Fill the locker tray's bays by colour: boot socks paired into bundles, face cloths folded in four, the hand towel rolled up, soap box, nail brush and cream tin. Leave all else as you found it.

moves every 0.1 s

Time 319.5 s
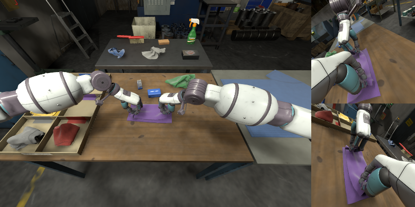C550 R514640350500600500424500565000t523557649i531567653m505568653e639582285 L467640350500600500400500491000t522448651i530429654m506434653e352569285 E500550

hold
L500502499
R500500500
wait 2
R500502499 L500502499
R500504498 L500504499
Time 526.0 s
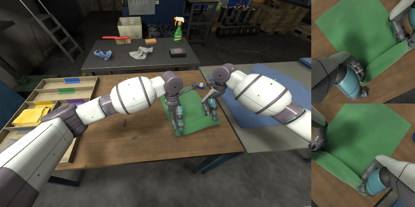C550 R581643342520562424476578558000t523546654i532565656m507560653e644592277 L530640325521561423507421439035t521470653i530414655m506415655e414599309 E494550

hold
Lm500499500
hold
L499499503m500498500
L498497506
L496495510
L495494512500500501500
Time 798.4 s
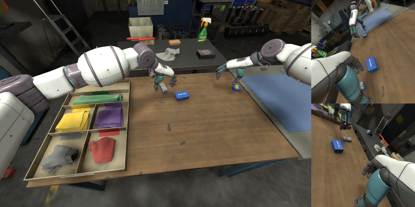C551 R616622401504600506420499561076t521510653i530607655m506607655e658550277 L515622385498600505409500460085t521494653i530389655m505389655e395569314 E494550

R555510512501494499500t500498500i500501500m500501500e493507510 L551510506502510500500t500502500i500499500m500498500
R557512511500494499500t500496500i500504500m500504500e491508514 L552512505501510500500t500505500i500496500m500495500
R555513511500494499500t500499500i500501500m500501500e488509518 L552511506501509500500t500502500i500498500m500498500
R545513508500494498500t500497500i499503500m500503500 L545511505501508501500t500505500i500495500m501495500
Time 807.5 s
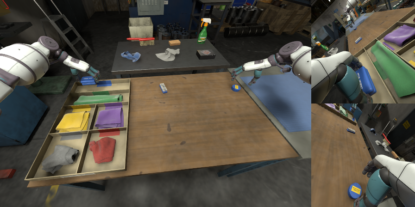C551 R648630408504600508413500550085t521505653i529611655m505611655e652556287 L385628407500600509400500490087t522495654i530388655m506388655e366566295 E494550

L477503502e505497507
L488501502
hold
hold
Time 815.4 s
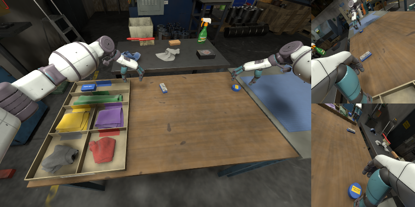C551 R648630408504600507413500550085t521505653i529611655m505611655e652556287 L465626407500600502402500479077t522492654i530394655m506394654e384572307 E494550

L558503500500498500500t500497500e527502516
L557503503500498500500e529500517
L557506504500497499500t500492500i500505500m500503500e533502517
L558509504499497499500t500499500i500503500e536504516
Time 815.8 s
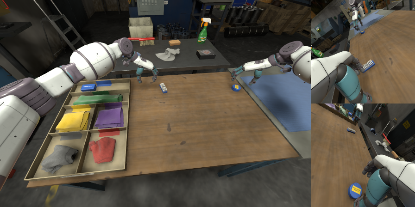C550 R648630407504600507413500550085t521505653i529611655m506611655e652556287 L488628408500600501403500476071t522488654i530397655m506396655e396572314 E494550

L557509504t500497500m500503500e538503515
L555509503500498500500t500497500i500502500e537504514
L545507502t499500500i500501500e530503510
L532505501500498500500t499500500i500501500e522502507
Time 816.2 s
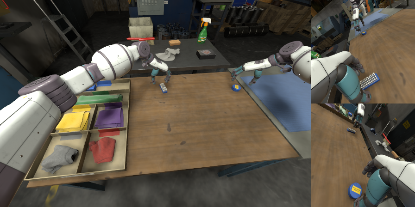C551 R647630407504600507413500550085t521505653i529611655m505611655e652556286 L510632409500600499404499473064t522484654i530400655m506399655e412573320 E494550

L516502501t500500499e511501503
Lt500499500e503501500
hold
hold
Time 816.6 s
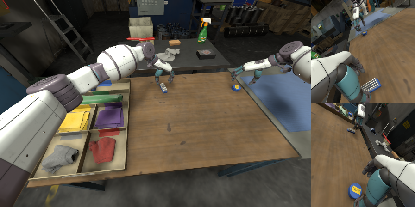C551 R648630408504600507413500550085t521505653i529611655m505611655e652556287 L514632409500600499404500472064t521484653i530400655m506399655e415574321 E494550

hold
L501500500
hold
L500500500
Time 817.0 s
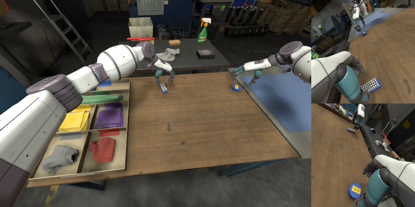C551 R648630408504600507413500550085t521505653i529611655m505611655e652556287 L514632409500600499404500472064t521484654i530400655m506399655e415574321 E494550

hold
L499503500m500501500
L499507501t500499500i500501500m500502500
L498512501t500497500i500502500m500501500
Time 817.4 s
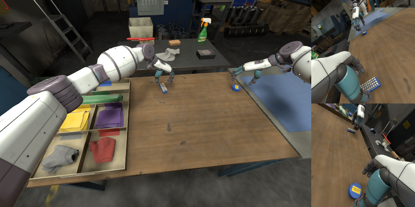C550 R648630408504600507413500550085t521505653i529611655m505611655e652556287 L514634409500600499404500472063t521484654i530401655m506400655e415575321 E494550

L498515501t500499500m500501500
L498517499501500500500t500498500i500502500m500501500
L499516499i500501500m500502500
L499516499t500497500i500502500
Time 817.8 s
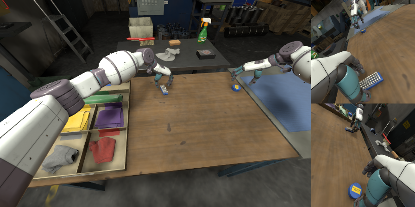C551 R648630408504600507413500550085t521505653i529611655m505611655e652556286 L513640409500600500404500472060t522482654i530402655m506401655e415578319 E494550

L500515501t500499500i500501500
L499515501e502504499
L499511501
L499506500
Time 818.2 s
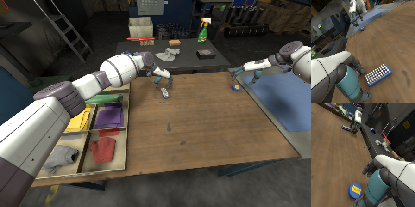C551 R648630407504600507413500550085t521505653i529611655m505611655e652556286 L513646410500600500404500472058t522481654i530403655m506402655e416580319 E494550

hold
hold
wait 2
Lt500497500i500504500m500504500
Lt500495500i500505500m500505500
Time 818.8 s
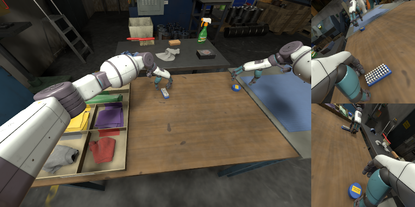C551 R648630408504600507413500550085t521505653i529611655m505611655e652556286 L513646410500600500404500472054t522479654i530405655m506404655e416580319 E494550

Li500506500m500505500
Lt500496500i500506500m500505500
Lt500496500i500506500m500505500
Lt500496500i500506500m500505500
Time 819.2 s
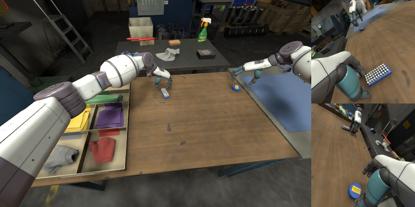C551 R648630408504600507413500550085t521505653i529611655m506611655e652556286 L513646410500600500404500472042t522474654i530413655m506411655e416580319 E494550

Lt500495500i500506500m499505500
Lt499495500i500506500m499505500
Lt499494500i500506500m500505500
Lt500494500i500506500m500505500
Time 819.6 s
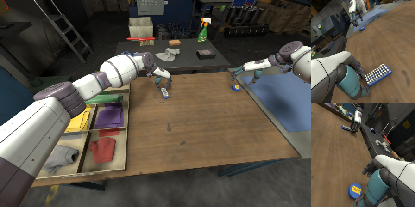C551 R648630408504600507413500550085t521505653i529611655m505611655e652556286 L513646410500600500404500472029t521468654i530421655m506417655e416580319 E494550

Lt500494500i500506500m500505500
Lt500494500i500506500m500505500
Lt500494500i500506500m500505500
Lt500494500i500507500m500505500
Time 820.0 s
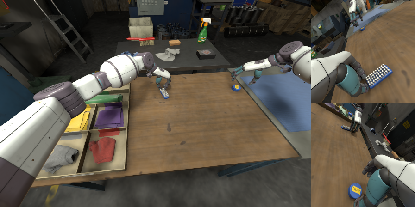C551 R648630408504600507413500550085t521505653i529611655m505611655e652556286 L513646410500600500404500472014t521460654i529428655m506424655e416580319 E494550

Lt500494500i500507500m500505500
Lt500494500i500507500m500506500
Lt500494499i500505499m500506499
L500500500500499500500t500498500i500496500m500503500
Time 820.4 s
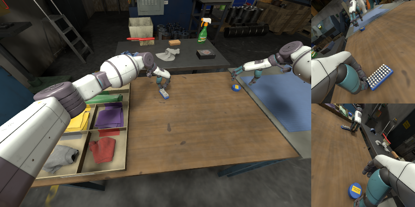C551 R648630408504600507413500550085t521505653i529611655m505611655e652556286 L513646410500600500404500472000t522453653i529436655m506431654e416580319 E494550

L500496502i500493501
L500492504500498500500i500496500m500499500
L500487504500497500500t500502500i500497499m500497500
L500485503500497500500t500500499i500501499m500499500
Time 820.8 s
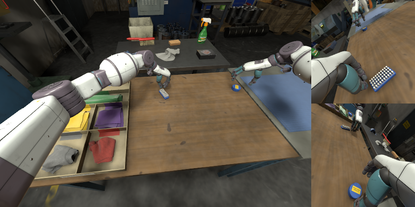C551 R648630408504600507413500550085t521505653i529611655m505611655e652556286 L513643411500600500405500469005t521455654i530429655m506429654e416579319 E494550

L499485501500497500500t500503500i500497500m500497500
L500487498500496500500t500501500i500499500m500499500
L501490492500496500500t500504500i500496500m500496500
L503491486500496500500t500501500i500499500m500499500
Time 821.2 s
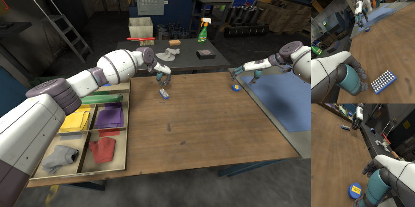C551 R648630408504600507413500550085t521505653i529611655m505611655e652556286 L513637409500600500407500464010t521457653i530427655m506426654e413577319 E494550

L502493483500496500500t500504500i500496500m500496500e483495496
L502495482500497499500t500501500i500499500m500499500
L502498482500497499500t500504500i500496500m500496500
L503502482499498500500t500501500i500499500m500499500
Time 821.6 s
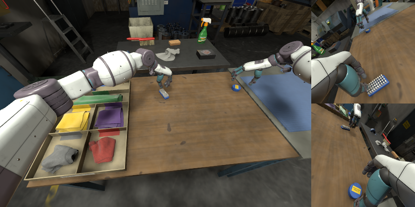C550 R648630408504600507413500550085t521505653i529611655m505611655e652556287 L514636402500600501409501459016t521460653i530424655m506423654e407576317 E494550

L503506483499498500500t500504500i500496500m500496500
L503508484499498500500t500501500i500499500m500499500
L502510487500498500500t500504500i500496500m500496500
L502510493t500507500i500494500m500494500
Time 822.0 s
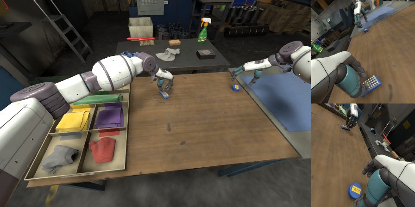C551 R648630407504600507413500550085t521505653i529611655m505611655e652556286 L515639396500600500410500457023t521463653i530421655m506420654e403577315 E494550

L501513497t500510500i500491500m500491500
L500515499t500511500i500489500m500490500e502504499
L499515500t500511500i500489500m500489500
L499511500
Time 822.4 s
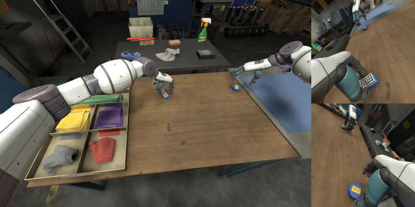C551 R648630408504600507413500550085t521505653i529611655m505611655e652556286 L515645396500600500410500457049t521476653i530407655m505407655e404580315 E494550

hold
L500501500
hold
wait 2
L500501500
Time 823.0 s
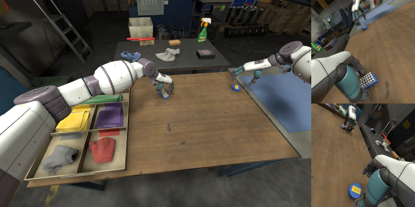C551 R648630408504600507413500550085t521505653i529611655m505611655e652556287 L515646395500600500410500457053t521479653i530405655m505405655e404580314 E494550

hold
L500502500
L500502500
L499502500
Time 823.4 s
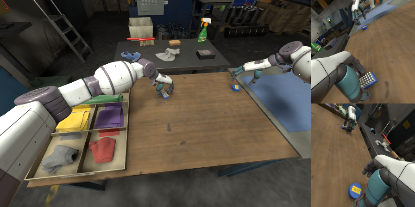C551 R648630408504600507413500550085t521505653i529611655m505611655e652556287 L515647395500600500410500457053t521479653i530405655m505405655e404581314 E494550

L499502500
hold
L499502499
hold
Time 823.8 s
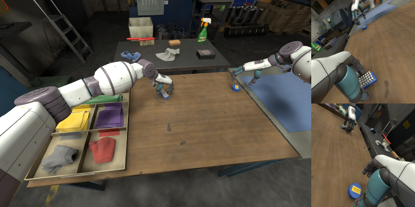C551 R648630408504600507413500550085t521505653i529611655m505611655e652556287 L514647395500600500410500457053t521479653i530405655m505405655e404581314 E494550

L499502499
L500502499
hold
L500500500t501501500
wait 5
Lt500497500i500503500m500503500
Lt500496500i500502500m500501500
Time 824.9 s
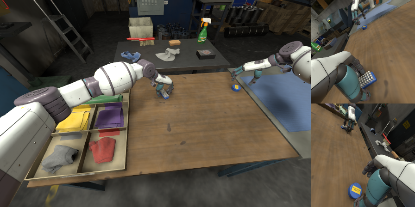C550 R648630408504600507413500550085t521505653i529611655m505611655e652556287 L514647395500600500410500457053t521479653i530406655m505405655e403581314 E494550

Lt500492499i500505499m500502499
Lt500492499i500504499m500502499
Lt500495499m500503500
Lt500497499i500503500
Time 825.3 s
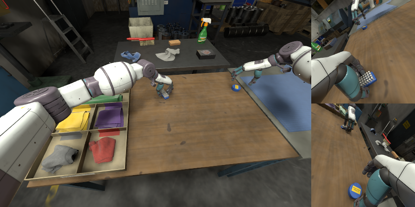C551 R648630408504600507413500550085t521505653i529611655m505611655e652556287 L514647395500600500410500457040t522470652i530411654m506409654e403581314 E494550

Lt500502501i500499501m500500501
Li500500501m500502500
Lt500500501m500501500
Lt500501500m500502500
Lt500498500i500503500m500503500
Li500502500m500501500
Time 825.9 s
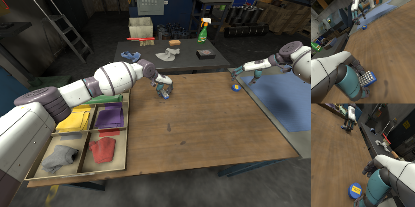C551 R648630408504600507413500550085t521505653i529611655m505611655e652556287 L514647395500600500410500457039t521471653i530413655m506412654e403581314 E494550

Lt500494499i500504499m500501499
Lt500492499i500504499m500501500
Lt500494499
Lm500501500
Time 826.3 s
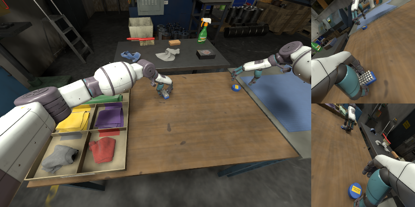C551 R648630408504600507413500550085t521505653i529611655m505611655e652556287 L514647395500600500410500457032t521466653i530415654m506413654e403581314 E494550

Li500503500
Lt501496499i500504499m500502499
Lm500502500
hold
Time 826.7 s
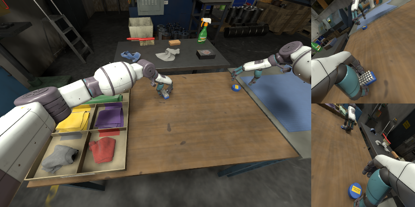C551 R648630408504600507413500550085t521505653i529611655m505611655e652556287 L514647395500600500410500457031t521466652i530415654m506414654e403581314 E494550

hold
Li500504500
hold
hold
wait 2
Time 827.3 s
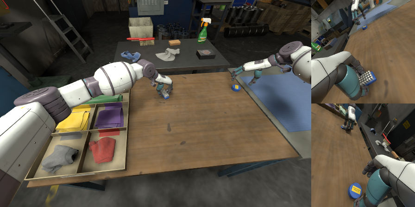C551 R648630408504600507413500550085t521505653i529611655m505611655e652556287 L514647395500600500410500457031t521466652i530415655m506414654e403581314 E494550

L500498500
L500495500
L500491501
L501489501
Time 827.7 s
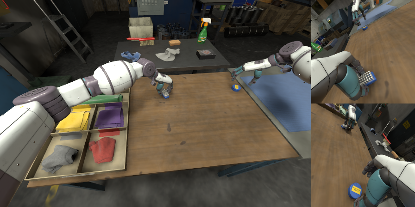C551 R648630408504600507413500550085t521505653i529611655m505611655e652556287 L514645395500600500410500457031t521466652i530415655m506414654e403581314 E494550

L501487501
L501487499
L499489499
L499493499
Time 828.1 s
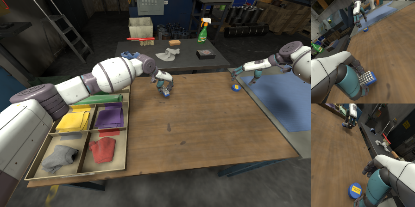C550 R648630408504600507413500550085t521505653i529611655m505611655e652556287 L514640395500600500410500457031t521466652i530415655m506414654e403579315 E494550

hold
hold
hold
L495495501
L489489502500501500500
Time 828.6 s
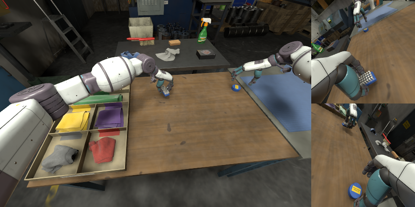C551 R648630408504600507413500550085t521505653i529611655m505611655e652556286 L514639395500600500410500457031t521466652i530415655m506414654e402578315 E494550

L481483504500502500500
L477481504499503500500
L470480506499503500500e483487496
L468481508499503500500
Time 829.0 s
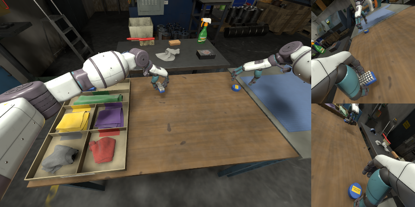C550 R648630408504600507413500550085t521505653i529611655m505611655e652556287 L505632397500600500408500460031t521466652i530415655m506414654e396575313 E494550

L467486509500503500500
L467493507499504500500
L466498506499504500500
L464501506500504500500
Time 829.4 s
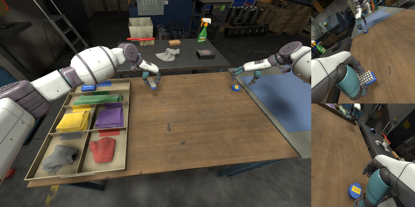C551 R648630408504600507413500550085t521505653i529611655m505611655e652556287 L491628400500600500406500465031t521466652i530415655m506414654e390573311 E494550

L463502506500504500500e485498492
L462502505500504500500
L462499505500504500500
L461500504499504501500
